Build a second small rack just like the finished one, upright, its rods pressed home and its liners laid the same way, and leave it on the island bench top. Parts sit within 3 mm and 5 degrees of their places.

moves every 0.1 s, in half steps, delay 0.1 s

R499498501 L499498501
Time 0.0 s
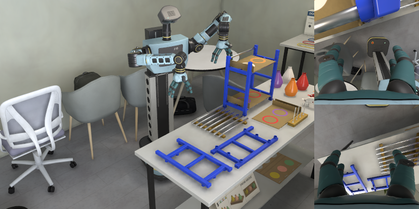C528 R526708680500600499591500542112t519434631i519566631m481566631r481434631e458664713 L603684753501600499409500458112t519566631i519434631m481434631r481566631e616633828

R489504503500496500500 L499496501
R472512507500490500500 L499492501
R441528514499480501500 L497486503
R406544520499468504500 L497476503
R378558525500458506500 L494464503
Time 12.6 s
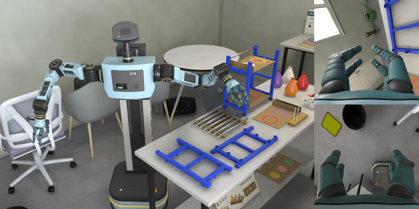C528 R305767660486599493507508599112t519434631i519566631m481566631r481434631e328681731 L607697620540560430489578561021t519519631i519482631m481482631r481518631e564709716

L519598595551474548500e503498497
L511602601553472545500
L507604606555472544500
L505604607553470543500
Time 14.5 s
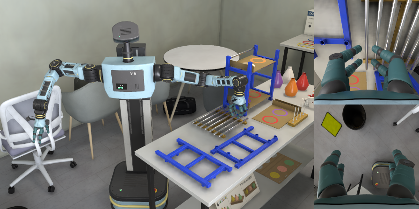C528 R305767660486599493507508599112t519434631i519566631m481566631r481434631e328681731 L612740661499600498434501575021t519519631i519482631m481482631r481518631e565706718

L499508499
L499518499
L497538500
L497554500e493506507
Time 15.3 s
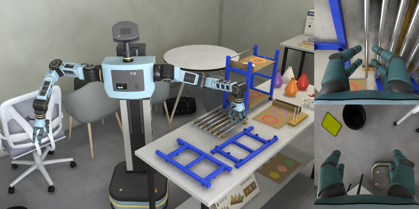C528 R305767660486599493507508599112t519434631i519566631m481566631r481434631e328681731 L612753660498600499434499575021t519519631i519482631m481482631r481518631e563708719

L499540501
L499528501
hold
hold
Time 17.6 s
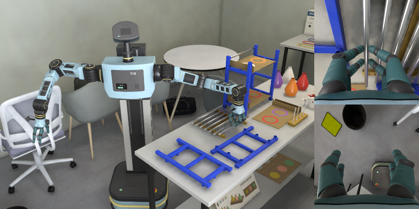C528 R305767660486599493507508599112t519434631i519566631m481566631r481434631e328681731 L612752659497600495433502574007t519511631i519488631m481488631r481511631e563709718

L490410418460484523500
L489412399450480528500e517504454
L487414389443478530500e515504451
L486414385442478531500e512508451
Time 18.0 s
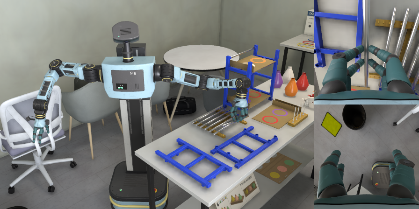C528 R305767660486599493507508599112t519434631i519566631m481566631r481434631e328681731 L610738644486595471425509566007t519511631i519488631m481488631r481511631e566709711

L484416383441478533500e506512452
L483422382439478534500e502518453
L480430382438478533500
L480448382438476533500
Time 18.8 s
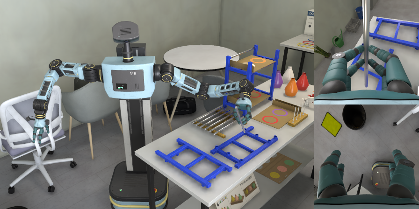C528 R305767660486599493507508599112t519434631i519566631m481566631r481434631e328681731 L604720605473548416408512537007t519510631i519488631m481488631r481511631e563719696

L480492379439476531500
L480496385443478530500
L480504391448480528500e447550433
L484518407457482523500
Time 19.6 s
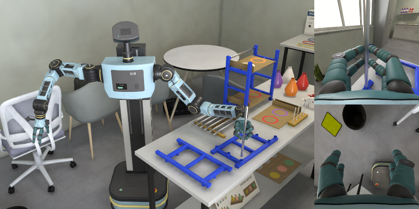C528 R305767660486599493507508599112t519434631i519566631m481566631r481434631e328681731 L599722575483499401401500517007t519510631i519488631m481488631r481511631e550732678

L497508492497498500500i500514494m500514494r500487495
hold
L499500501
hold
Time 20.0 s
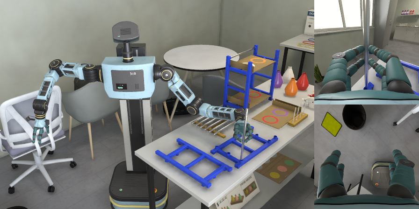C528 R305767660486599493507508599112t519434631i519566631m481566631r481434631e328681731 L599723574484498401401500516006t519510631i519488631m481488631r481511631e550732677

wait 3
L502498504
hold
hold
L500498503
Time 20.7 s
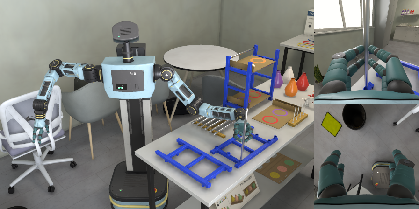C528 R305767660486599493507508599112t519434631i519566631m481566631r481434631e328681731 L599723574484498401401500516006t519510631i519488631m481488631r481511631e550732677

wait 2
L500500503
L500504506
L502508507501500501500
L503510508
L503512506
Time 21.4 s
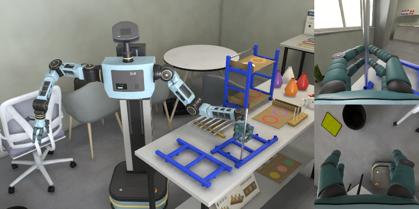C528 R305767660486599493507508599112t519434631i519566631m481566631r481434631e328681731 L599724575484499401401499516006t519510631i519488631m481488631r481511631e550732678

L502512504
L500514503
L500514503
L501514501
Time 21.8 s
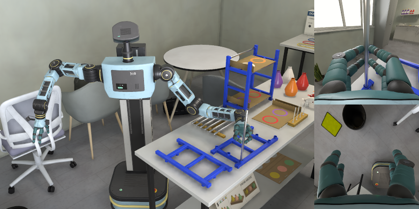C528 R305767660486599493507508599112t519434631i519566631m481566631r481434631e328681731 L600726575484499401401499516006t519510631i519488631m481488631r481511631e549733678

L501514501
L501512501
L500512503
L499510501
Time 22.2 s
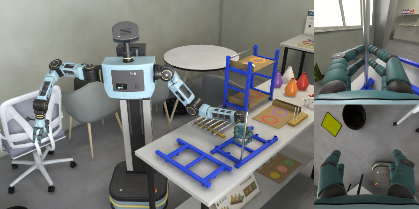C528 R305767660486599493507508599112t519434631i519566631m481566631r481434631e328681731 L600728575484499401401499516006t519510631i519488631m481488631r481511631e549733677

L499510501
L501500501
L500498500
hold
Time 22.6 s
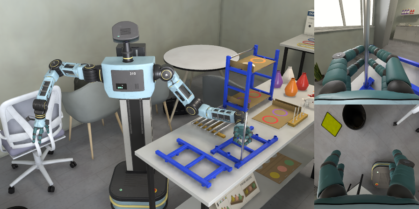C528 R305767660486599493507508599112t519434631i519566631m481566631r481434631e328681731 L600729575484499401401499516006t519510631i519488631m481488631r481510631e549733677

Lt500492497i500514493r500487494
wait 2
Lt500493498i500512495m500512495r500489495
Lt500497499i500505498m500505498r500495498
Lt500501500i500499500m500499500r500501500
Lt500503500i500497500m500497500r500503500
Lt500505500i500496500m500495500r500505500
Lt500507500i500494500m500494500r500507500
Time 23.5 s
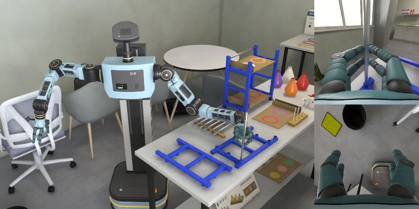C528 R305767660486599493507508599112t519434631i519566631m481566631r481434631e328681731 L600728575484499401401499516010t519512631i519486631m481486631r481512631e549733677

Lt500505500i500496500m500496500r500505500
hold
hold
L502496513
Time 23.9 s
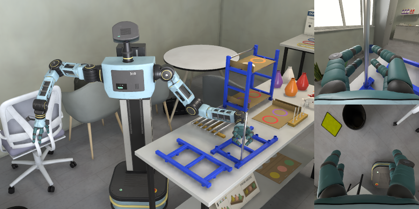C528 R305767660486599493507508599112t519434631i519566631m481566631r481434631e328681731 L600728575484499401401499516021t519519631i519482631m481481631r481518631e549733677

L504494528
L506490556508504497500
L504486585515508492500
L500484605532514486500
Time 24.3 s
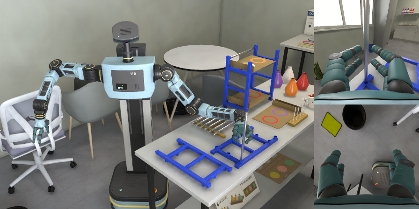C528 R305767660486599493507508599112t519434631i519566631m481566631r481434631e328681731 L600727582483502402401500517021t519519631i519481631m481481631r481518631e549733683

L492482617544522481500
L488482618554526476500
L485484618560530473500
L483484617562532473500
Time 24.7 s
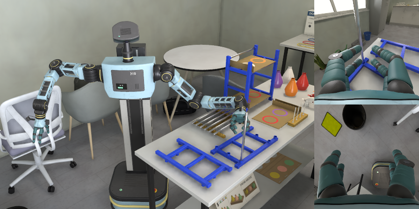C528 R305767660486599493507508599112t519434631i519566631m481566631r481434631e328681731 L599726599475526407404505527021t519519631i519481631m481481631r481518631e554730694

L482486616564532474500
L482486616564530474500
L482490618562530473500
L485504627561528471500
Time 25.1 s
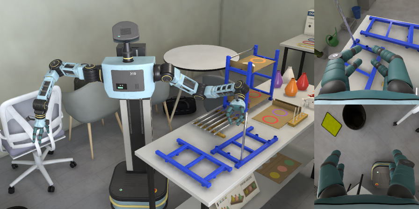C528 R305767660486599493507508599112t519434631i519566631m481566631r481434631e328681731 L596724618468559426411507544021t519519631i519481631m481481631r481518631e561721705

L489522638558528469500e506454565
L492538646555526466500e494454584
L495550652553524465500e482460592
L496556653552522463500e471470589
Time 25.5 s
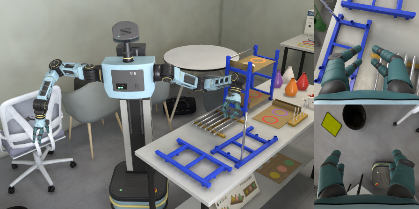C528 R305767660486599493507508599112t519434631i519566631m481566631r481434631e328681731 L595729640472583452419506558021t519519631i519481631m481481631r481518631e562714715

L499558653552522463500e459486579
L498560652551522465500
L496560650549522466500
L495552628542520471500
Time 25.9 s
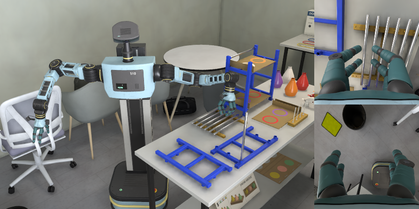C528 R305767660486599493507508599112t519434631i519566631m481566631r481434631e328681731 L595739665487597479428505569021t519519631i519481631m481481631r481518631e556711729

L497540599534514477500
L498524562523510486500
hold
hold
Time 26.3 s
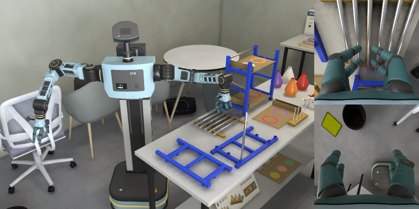C528 R305767660486599493507508599112t519434631i519566631m481566631r481434631e328681731 L594745680499600497434501575021t519519631i519481631m481481631r481518631e548709738

hold
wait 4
L501502499
L500502497
L500502497
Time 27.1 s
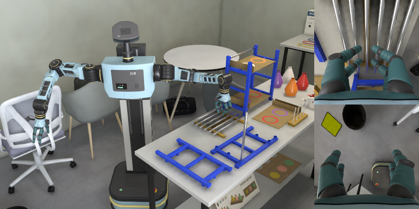C528 R305767660486599493507508599112t519434631i519566631m481566631r481434631e328681731 L594745681499600499434500575021t519519631i519481631m481481631r481518631e548708739

hold
hold
L500510500
L499522499
L499540499e486524498
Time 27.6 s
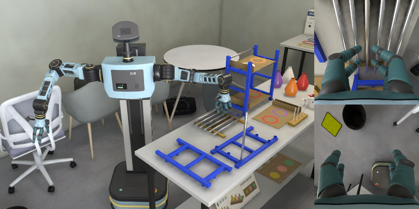C528 R305767660486599493507508599112t519434631i519566631m481566631r481434631e328681731 L594746681499600499434500575021t519519631i519481631m481481631r481518631e547709739

L496556499499498499500e480538493
L499560499e477538493
L499556499
L499542499500500500500
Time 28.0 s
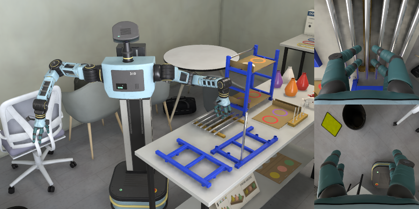C528 R305767660486599493507508599112t519434631i519566631m481566631r481434631e328681731 L594754681499600498433501575021t519519631i519481631m481481631r481518631e544714738

L499530499
L499518501
hold
hold
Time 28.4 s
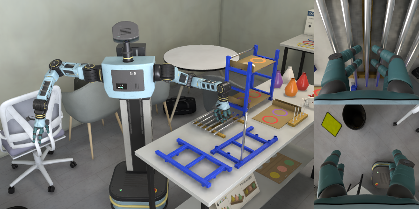C528 R305767660486599493507508599112t519434631i519566631m481566631r481434631e328681731 L594759681499600498433501575021t519519631i519481631m481481631r481518631e543715738

hold
Lt500495500i500504500m500504500r500495500
hold
Lt500495500m500504500r500495500
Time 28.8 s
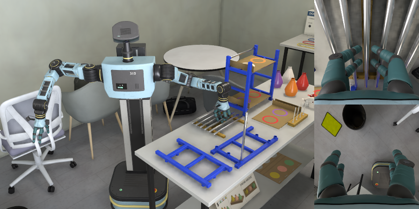C528 R305767660486599493507508599112t519434631i519566631m481566631r481434631e328681731 L594759681499600498433501575018t519517631i519483631m481483631r481517631e543715738

Lt500495500i500504500m500504500r500495500
Lt500495500i500504500m500504500r500495500
Lt500495500m500504500r500495500
Lt500498499i500502499m500502499r500497499
Lt500495497i500508497m500508497r500492496
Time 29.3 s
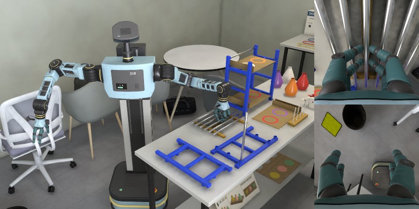C528 R305767660486599493507508599112t519434631i519566631m481566631r481434631e328681731 L594759681499600498433501575009t519511632i519486631m481486631r481512632e543715738

Lt500491495i500513494m500513494r500487493
L501500499i500514494m500515494r500486493
Lm500514494
hold
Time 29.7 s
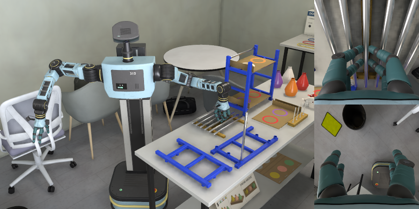C528 R305767660486599493507508599112t519434631i519566631m481566631r481434631e328681731 L594759681499600498433501575007t519510630i519487630m481487631r481510630e543715738

hold
L500486497
L503468494
L511444485494498500500
L524424470487492502500
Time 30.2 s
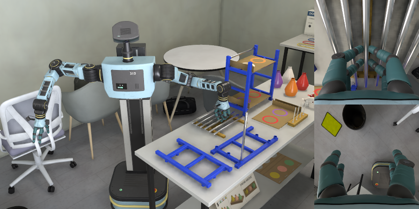C528 R305767660486599493507508599112t519434631i519566631m481566631r481434631e328681731 L594756680499600498434501575007t519510630i519487630m481487631r481510630e544715737

L548418447475484504500
L571418424465478506500
L589424405456472506500
L598426397452470508500
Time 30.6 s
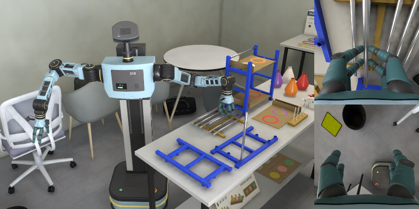C528 R305767660486599493507508599112t519434631i519566631m481566631r481434631e328681731 L600745674498599487428508569007t519510630i519487630m481487631r481510630e550714732

L599426393448468507500
L599426393448468507500
L597426393448468504500
L595430395448466504500
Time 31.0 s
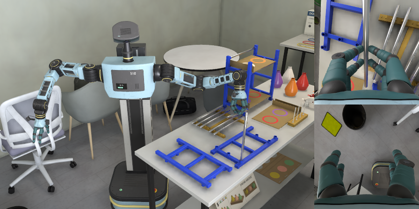C528 R305767660486599493507508599112t519434631i519566631m481566631r481434631e328681731 L618732654497591458416521550007t519510630i519487630m481487631r481510630e563712715

L584440406446464506500e527488443
L571454421444462506500
L555470439442462507500
L541482451439460507500
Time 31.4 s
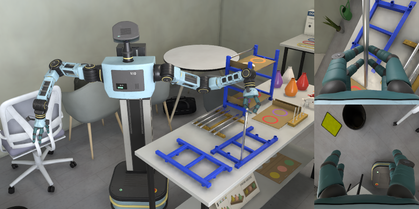C528 R305767660486599493507508599112t519434631i519566631m481566631r481434631e328681731 L631722639504574433408528526007t519510630i519487630m481487631r481510630e566712707

L533490460439460507500
L531494463438460509500
L531496463438460509500
L529496462438460509500
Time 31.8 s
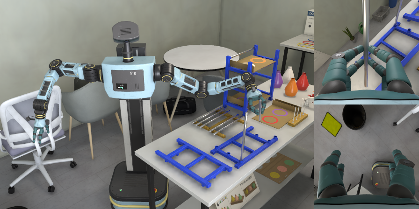C528 R305767660486599493507508599112t519434631i519566631m481566631r481434631e328681731 L637720632518550415404527496007t519510630i519487630m481487631r481510630e561721704

L528496460438460509500
L529496459440460510500
L529500459442462510500
L529506459447464508500
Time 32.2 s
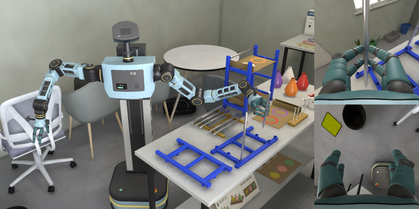C528 R305767660486599493507508599112t519434631i519566631m481566631r481434631e328681731 L642718626533525409406517471007t519510630i519487630m481487631r481510630e555728699

L528518458456470506500
L523528456466478505500
L518530462479484502500
L513526471487490502500
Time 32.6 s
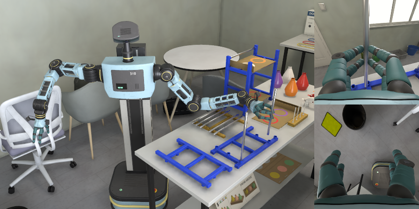C528 R305767660486599493507508599112t519434631i519566631m481566631r481434631e328681731 L647720619548502412412502452007t519510630i519487630m481487631r481510630e549734687

L508516483t500493498i500514494m500515494r500488495
hold
hold
hold
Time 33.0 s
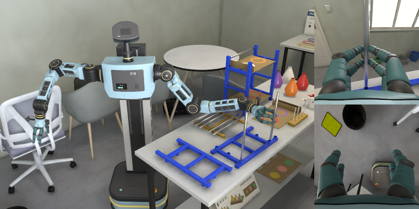C528 R305767660486599493507508599112t519434631i519566631m481566631r481434631e328681731 L649723616551499414414499449007t519510631i519487630m481488631r481510631e548734685

L499500501
hold
L499502504
L497504506
L498506509
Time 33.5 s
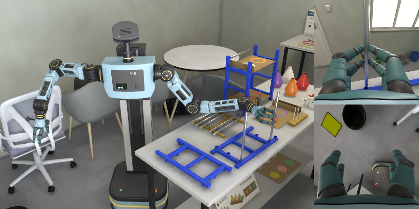C528 R305767660486599493507508599112t519434631i519566631m481566631r481434631e328681731 L649723616551499414414499449007t519511631i519488630m481488631r481511631e548734685

L498508509
L498512509
L497514506
L497516503
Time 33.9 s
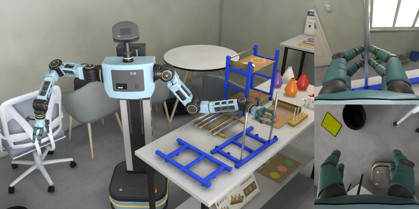C528 R305767660486599493507508599112t519434631i519566631m481566631r481434631e328681731 L648725617551499414414499449007t519511631i519488630m481488631r481511631e547735685

L499514501
L500514500
L501512501
L501512501
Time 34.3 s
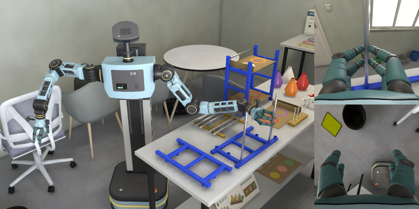C528 R305767660486599493507508599112t519434631i519566631m481566631r481434631e328681731 L648727617551499414414499449007t519511631i519488630m481488631r481511631e547735685

L501512501
L500510500
L500510500
L500500500
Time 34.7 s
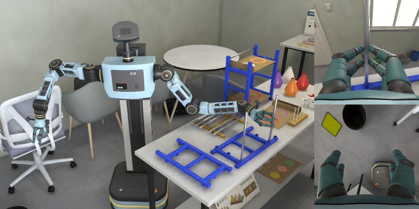C528 R305767660486599493507508599112t519434631i519566631m481566631r481434631e328681731 L648729617551499414414499449007t519511631i519488630m481488631r481511631e547735684

hold
hold
hold
hold
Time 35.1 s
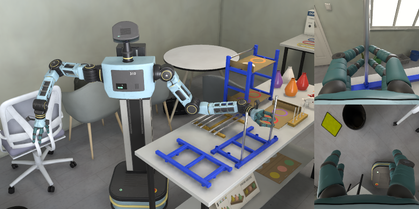C528 R305767660486599493507508599112t519434631i519566631m481566631r481434631e328681731 L648729617551499414414499449008t519511631i519487630m481488631r481511631e547735684

hold
Lt500493497i500511495m500511495r500489495
Lt500497499i500505498m500505498r500495498
Lt500501500i500499500m500499500r500501500
Lt500503500i500497500m500497500r500503500
Lt500505500i500495500m500495500r500505500
Lt500507500i500493500m500494500r500507500
Lt500505500i500496500m500496500r500505500
hold
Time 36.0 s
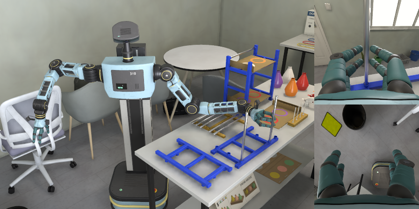C528 R305767660486599493507508599112t519434631i519566631m481566631r481434631e328681731 L648729617551499414414499449017t519516631i519483630m481483631r481516631e547735684

L499498501i500500501
L493498510
L486496522
L472492537506504500500
